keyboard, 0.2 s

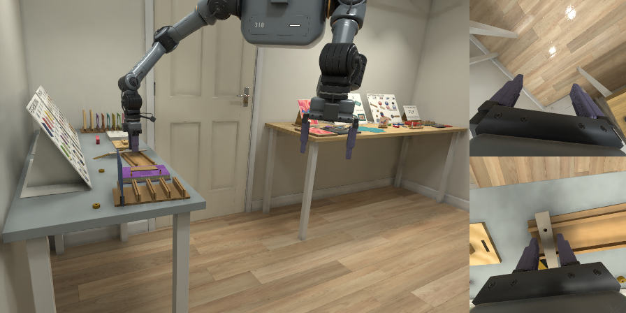R -436 362 1356, 1 100 0, 55 -1 -83, 37. L 229 169 717, 0 100 0, 95 0 -31, 94. Base. Camera 397, 2 27 96, 100 -6 0

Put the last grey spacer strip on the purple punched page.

R> a1 f3
